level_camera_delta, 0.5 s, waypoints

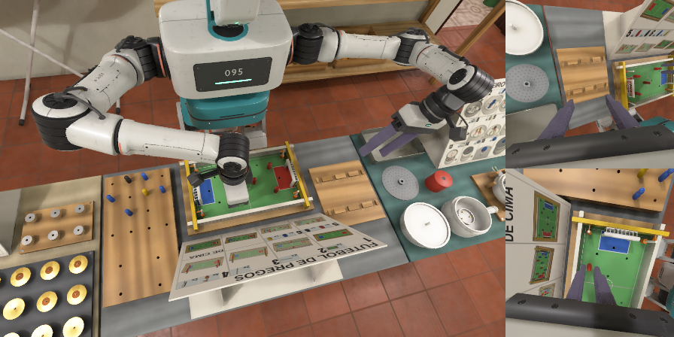R 0 695 259, 0 100 0, -24 0 97, 20. L 401 608 385, -33 94 -8, -92 -34 -22, 76. Base. Camera 747, 7 89 46, 100 -8 0

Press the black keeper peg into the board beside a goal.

R424469515500500500504 L500500500
